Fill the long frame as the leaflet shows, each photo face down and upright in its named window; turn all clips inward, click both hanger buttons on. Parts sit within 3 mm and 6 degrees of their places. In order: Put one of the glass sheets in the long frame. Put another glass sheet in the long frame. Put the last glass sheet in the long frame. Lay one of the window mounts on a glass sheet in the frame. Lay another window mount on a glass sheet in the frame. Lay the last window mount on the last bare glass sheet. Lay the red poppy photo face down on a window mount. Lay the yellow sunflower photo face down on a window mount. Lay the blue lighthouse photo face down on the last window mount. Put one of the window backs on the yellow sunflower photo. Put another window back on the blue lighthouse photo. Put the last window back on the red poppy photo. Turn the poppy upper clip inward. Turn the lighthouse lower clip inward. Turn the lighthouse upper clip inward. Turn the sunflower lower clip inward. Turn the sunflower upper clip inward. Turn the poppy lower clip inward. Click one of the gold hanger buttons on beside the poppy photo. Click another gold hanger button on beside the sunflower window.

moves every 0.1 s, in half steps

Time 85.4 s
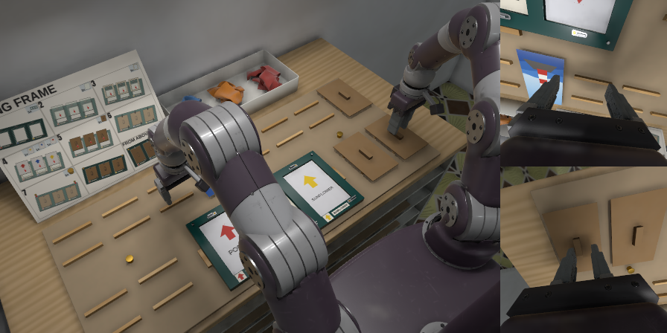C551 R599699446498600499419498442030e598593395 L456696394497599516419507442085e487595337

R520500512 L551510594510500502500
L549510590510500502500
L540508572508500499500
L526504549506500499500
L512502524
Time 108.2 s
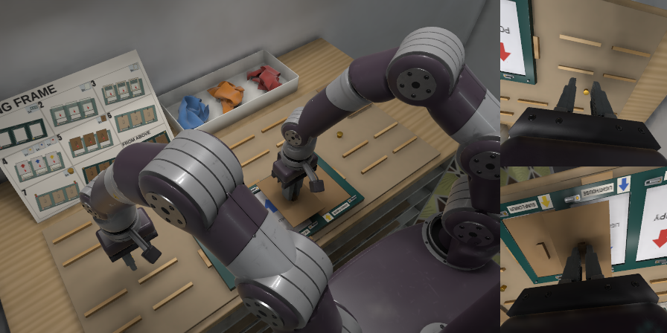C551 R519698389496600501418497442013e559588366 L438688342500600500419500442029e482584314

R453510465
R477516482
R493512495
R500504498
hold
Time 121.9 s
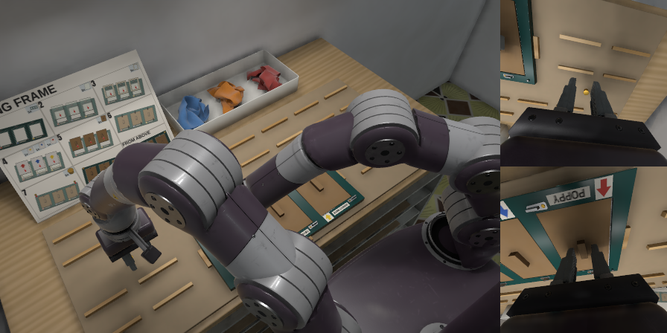C551 R484703363484596522419499442030e543599347 L438688342501600500419501442029e482584314

R502452498
R504468499
R502488500
hold
hold
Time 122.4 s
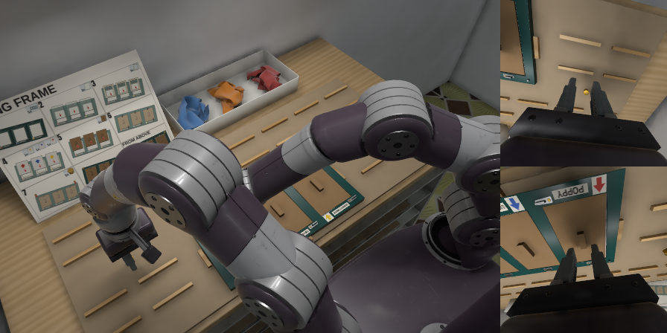C551 R484697363484596522419499442030e546596347 L438688342501600500419501442029e482584314

R520498501498500498495 L512502512500500500495
R544498504495500495483 L523506528500500500483
R570498506489500492500 L536512549
R592498508486500489487 L548518565500500502470
R604500508484500489500 L552520572
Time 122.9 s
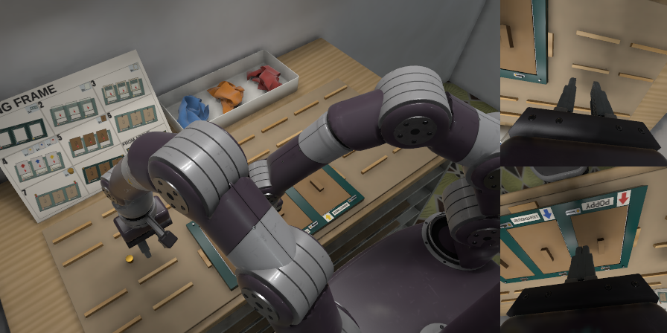C551 R498696365489598515419500442000e553590350 L445691352500600499419500442029e484586320

R604502508484500489500 L554520574
R604504508482500487500 L556522575
R604506508482500487500 L554522576
R604508508484502487500 L554522576
R598508507486500487500 L551520570
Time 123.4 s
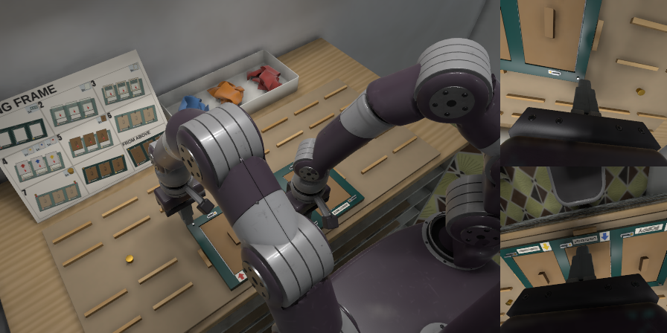C551 R526698368499600499419499442000e565584355 L460697373500600499419499442000e488591333

R578506506488500490500 L539516554
R552504503491500492500 L526510535
R526502501 L513504517
hold
hold
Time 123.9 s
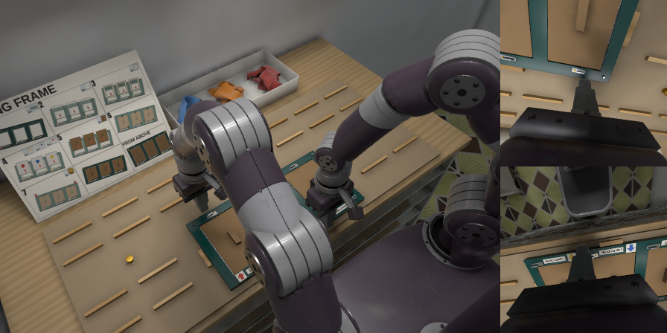C551 R538699369504600493419499442000e569583357 L466700382500600500419500442000e491595339

hold
hold
hold
R500508500 L502506498
R500518502500500498500 L502514498500502500500
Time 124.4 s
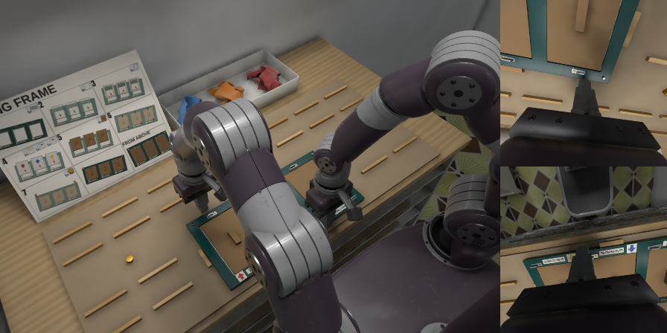C551 R538701369505600493419500442000e569584358 L466701382500600500419500442000e491595339

R500522502 L500518500
R500520502 L500516500
R497512504 L503510494
R495502505 L508502491
R490498508 L512498488
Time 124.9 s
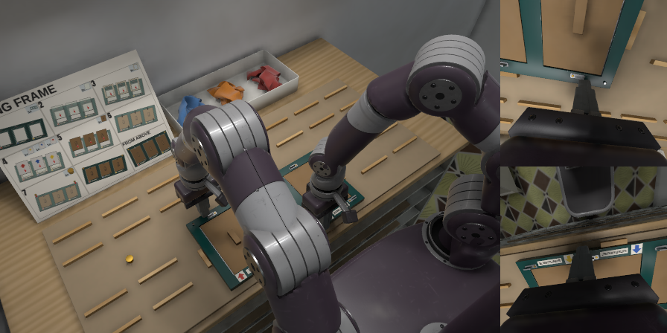C551 R537705371506600493419500442000e565587360 L467705381500600500418500442000e490597340

R485498514 L517498485
R482500509 L520498489
R482500501 L521498496
R484498497 L518498501
R491498494 L513498504
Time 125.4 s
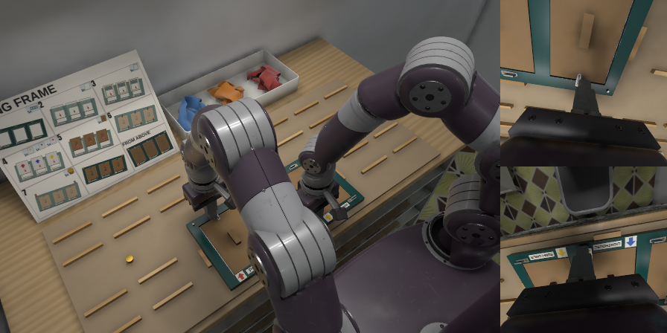C551 R532705372506600493419501442000e562588361 L471705379500600500418500442000e493595339

L508498503
L506496501
R502492500 L502490498
R510482504 L497482495
R515474507 L500474498
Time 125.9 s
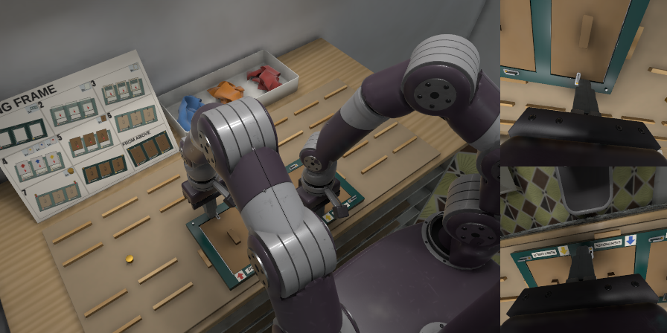C551 R533702373505600493419500442000e563587360 L471702379500600500418500442000e493594339

R523476508 L509476506
R541486519500502500500 L524484525
R562494529 L539494541
R575498537 L554498552
R583500539 L561500557
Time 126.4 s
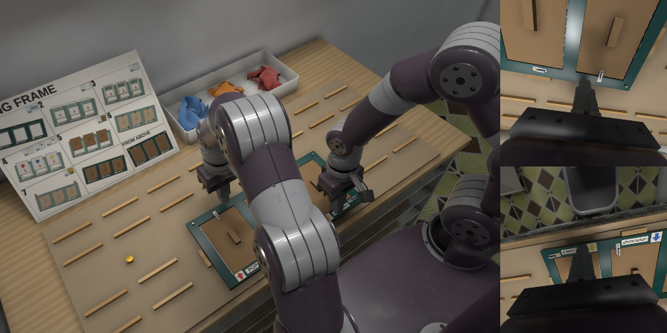C551 R548700380505600492418499442000e573583362 L480700389500600499418500442000e498594342

R585502537 L561500557
R579500536 L555500554
R560500527 L542500540
R540500517 L528498525
R519498507 L512498510
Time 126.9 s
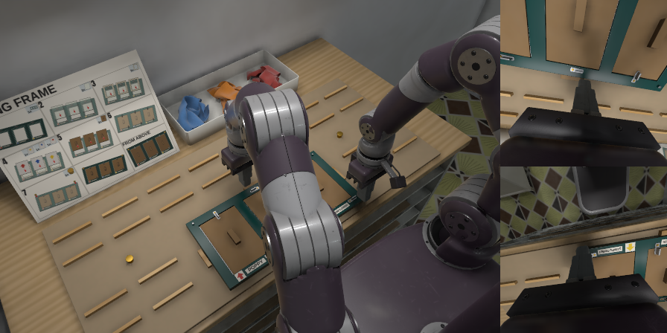C551 R564700388505600493418500443000e581582365 L492700401500600499418500442000e505598349

hold
L500500498
hold
hold
hold
L498498498
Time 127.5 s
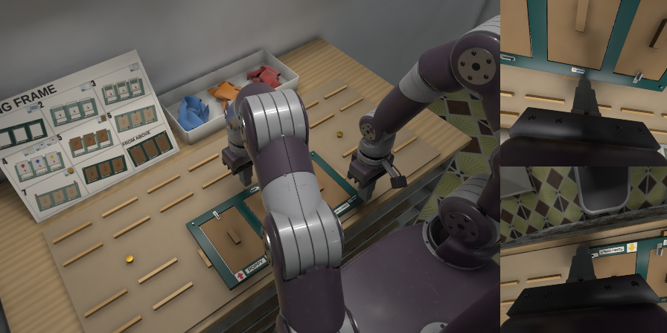C551 R565700388506600493418501442000e581582365 L492700401500600500418500442000e505599349

R498500498
hold
hold
hold
R502506498 L501506496
